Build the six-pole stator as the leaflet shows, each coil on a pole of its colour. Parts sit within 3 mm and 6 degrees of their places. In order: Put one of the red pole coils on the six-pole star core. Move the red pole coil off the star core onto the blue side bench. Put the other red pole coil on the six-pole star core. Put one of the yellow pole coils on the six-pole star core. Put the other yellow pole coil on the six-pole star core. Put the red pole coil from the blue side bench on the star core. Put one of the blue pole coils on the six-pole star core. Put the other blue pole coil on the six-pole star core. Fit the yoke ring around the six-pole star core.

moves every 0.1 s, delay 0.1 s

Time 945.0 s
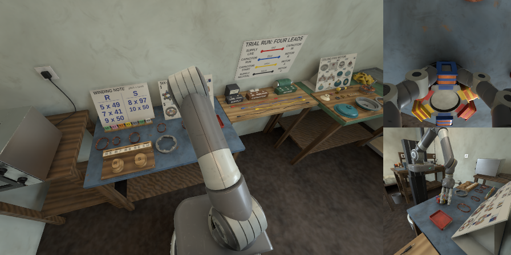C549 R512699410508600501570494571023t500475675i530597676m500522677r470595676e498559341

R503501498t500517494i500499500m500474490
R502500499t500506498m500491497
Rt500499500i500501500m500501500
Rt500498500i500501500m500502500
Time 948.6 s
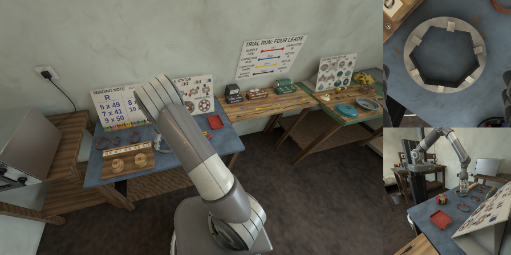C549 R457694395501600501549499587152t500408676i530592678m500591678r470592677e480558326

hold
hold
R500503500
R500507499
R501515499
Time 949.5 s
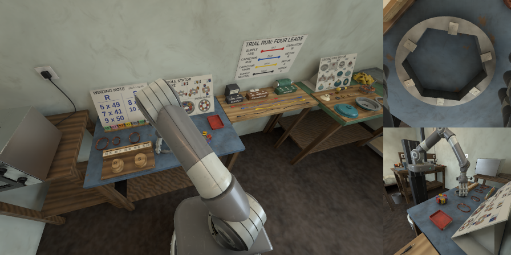C549 R458705395501600501549499587152t500407676i530590678m500591678r470591678e478563330

R501510500t500502500m500498500
R501505500t500509500i500492500m500491500r500490500
R500502500t500511500i500489500m500488500r500488500
R500501500t500508500i500498500m500498500r500499500
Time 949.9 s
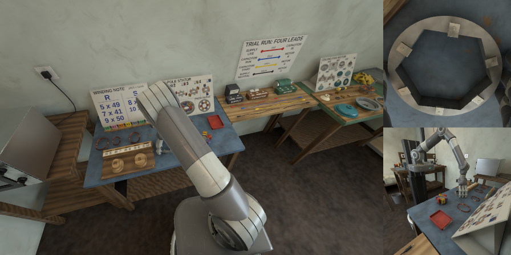C549 R458709395501600501549499587144t500414676i530581679m500581678r470580679e477566332

Rt500506504i500501502m500501502r500502502
Rt500516507i500497503m500494504r500498503
Rt500524507i500490504m500489504r500490504
hold
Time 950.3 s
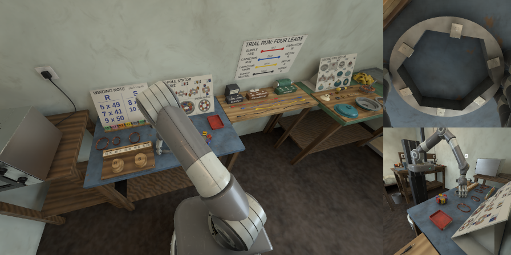C549 R458709394501600501549499587144t500416678i530581681m500583680r470580681e477566332

R502499502t500523504i500491501m500486503r500492501
R501495501m500485503
R501487502
R500477502
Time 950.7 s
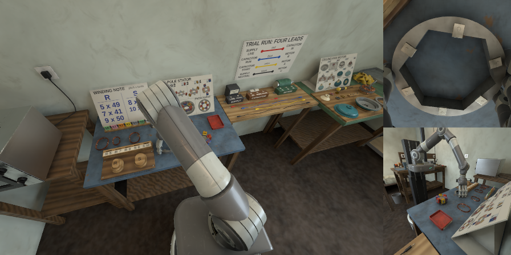C549 R458709394501600500549499587142t500419679i530579680m500584679r470578681e478566331

R499469500
R500464499
R500470500
R500481501
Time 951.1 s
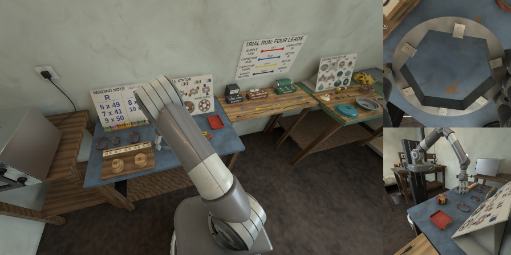C549 R458695395501600501549499587142t500419679i530580680m500585679r470579680e480558327

R500490500t500520503i500489502m500483504r500491502
hold
hold
hold
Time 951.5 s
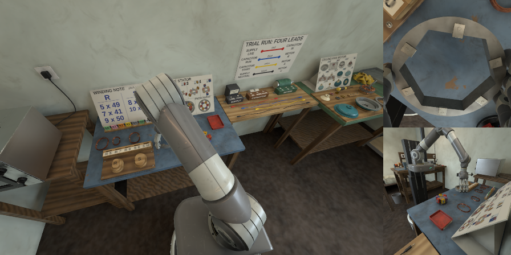C549 R458693395501600501549499587142t500419678i530579680m500584679r470578680e481557326

R505497500
R513496500
R524493501500501500500
R534492503500502500500
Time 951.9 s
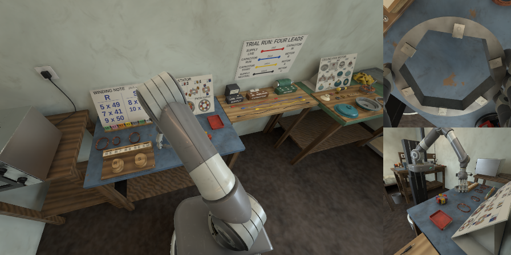C549 R462693395501600501549499587142t500419678i530579680m500584679r470578681e482556326

R543492503500503500500
R547492502500503500500
R548491503500503500500
R547492503499504500500
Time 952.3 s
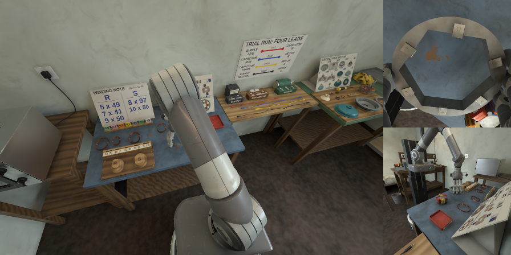C549 R481691396501600501552499585142t500419678i530579680m500584679r470578681e490551328

R547493504499504500500
R548494503500503500500
R549495504500503500500
R548497503500503499500
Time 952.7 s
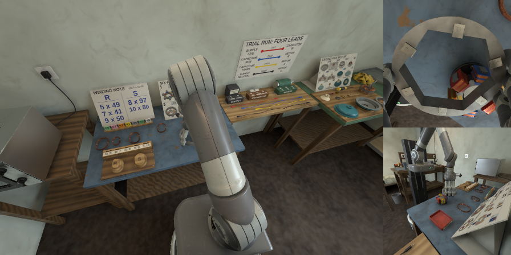C549 R502690398500600500557500582142t500419678i530579680m500584679r470578681e500548330

R544500504500503499500
R537502503500503500500
R524504502
R511505501t500519504i500490503m500483504
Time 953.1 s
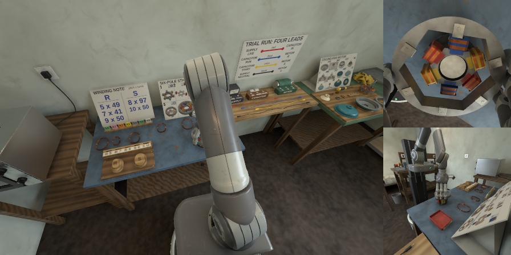C549 R521692399500600499560500580142t500419678i530579680m500584679r470578681e510548335

R503502500
hold
hold
hold
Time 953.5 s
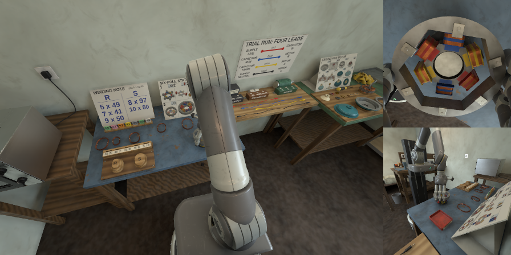C549 R522693399501600500560500580142t500419678i530579681m500584679r470578681e511549336

R500499500
R500502500501500500500
R500503499
R500502499
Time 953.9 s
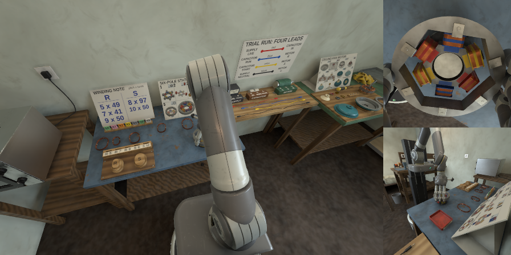C549 R522695400501600500560499580142t500419678i530579681m500584679r470578681e511550337

R500502500
R500502500
hold
R500497499501500501500
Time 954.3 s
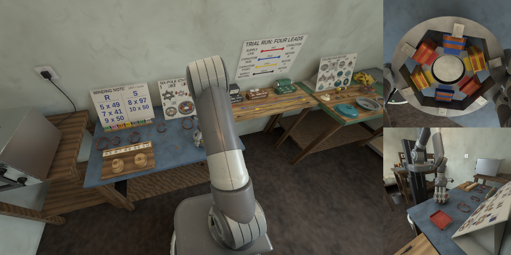C549 R522697399501600500560499580142t500419678i530579681m500584679r470578681e511551338

hold
R501496500
hold
hold
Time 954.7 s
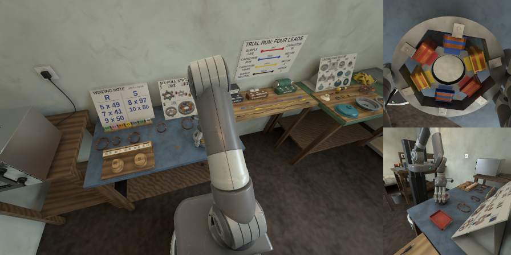C549 R522697400500600501560499580142t500419678i530579681m500584679r470578681e511551338

R500499500
R500502500
R500503499
R500503499
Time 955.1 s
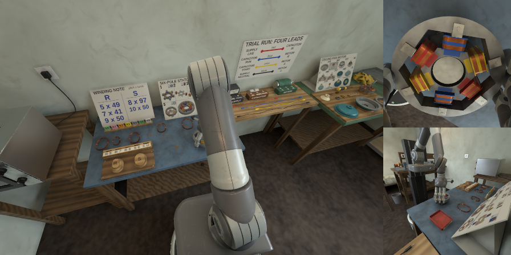C549 R522699400500600501560499580142t500418678i530579681m500584679r470578681e511552339

R500503499
R500502500
R500500500
R500499499t500518504m500483504
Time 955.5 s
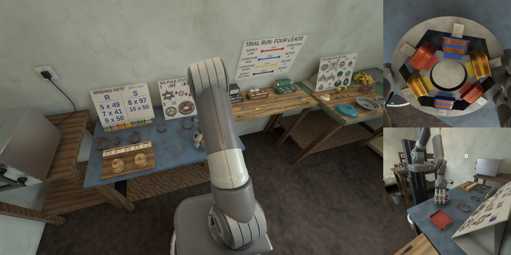C549 R522701400500600501560499580142t500418678i530579681m500584679r470578681e511553340

hold
hold
R500501499t500509502i500495501m500491502r500496501
Rt500501500i500501500m500501500r500501500
Rt500499500i500502500m500502500r500502500
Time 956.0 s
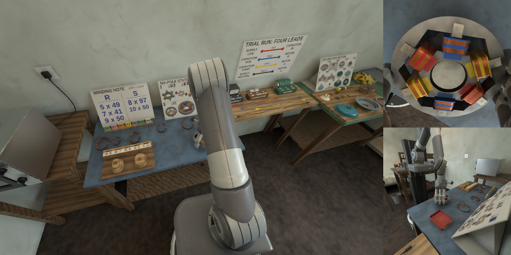C549 R522702400500600501560499580143t500418678i530579681m500584679r470578681e511553341

Rt500498500i500503500m500503500r500503500
Rt500497501i500503501m500502501r500503501
Rt500496501i500504500m500502500r500505500
R500500500t500493499i500505499m500502500r500506499
Ri500505498r500506498
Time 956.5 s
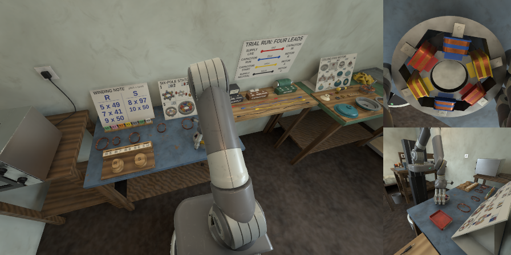C549 R522702400500600501560499580152t500412678i530585681m500588679r470584681e511553341

R500497500t500496498m500502499r500505498
R500492500i500503498
R500483500i500502499r500502499
R501473501e495487486
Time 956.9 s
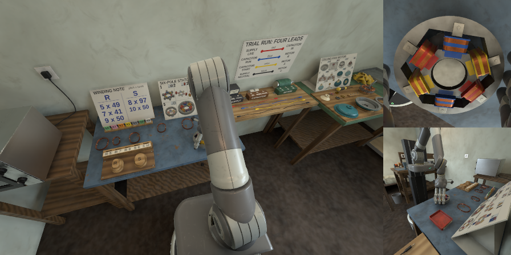C549 R522699399500600501560499580152t500408676i530589679m500590678r470589679e511552340

R501467501e496484483
R499465500e500483482
R500470500e501486484
R500479500e501492490
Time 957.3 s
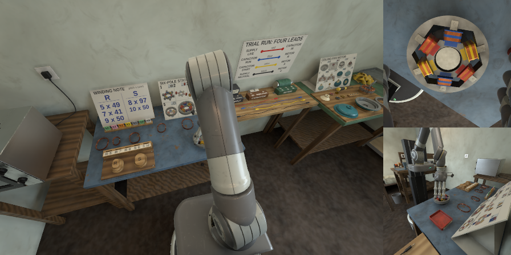C549 R522685400500600502560499580152t500408676i530590678m500590678r470590678e511545332

R499489501
R500496501
hold
hold
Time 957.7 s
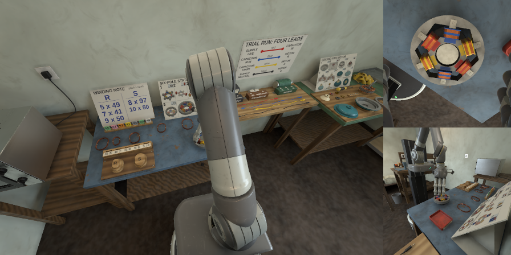C549 R522681400500600501560499580152t500408676i530590678m500590678r470590678e511543329

hold
hold
hold
hold
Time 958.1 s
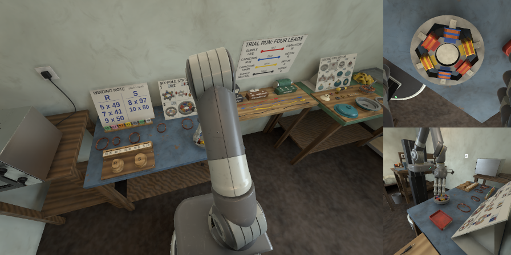C549 R522681400500600501560499580152t500408676i530590678m500590678r470590678e511543329

hold
hold
hold
hold
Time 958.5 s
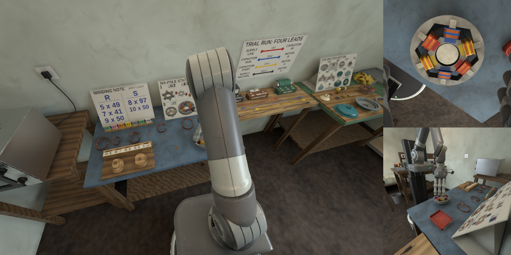C549 R522681400500600501560499580152t500408676i530590678m500590678r470590678e511543329

done
